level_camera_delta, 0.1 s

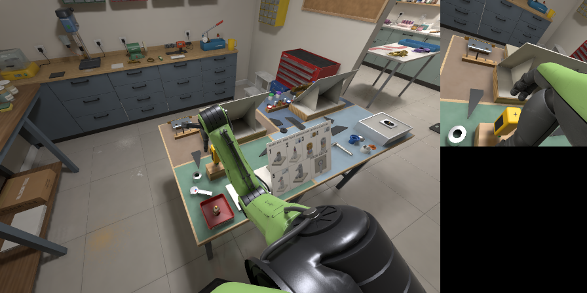R -55 481 498, -11 99 1, 2 -1 100, 77, tips 15 1 124, 24 93 126, 6 93 125, -10 41 66. Base. Head -33 46. Camera 805, 0 72 70, 100 0 0

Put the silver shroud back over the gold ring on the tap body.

R468543511500487501499t500500500i500500500m500500500r500500500 B500500500 E501500
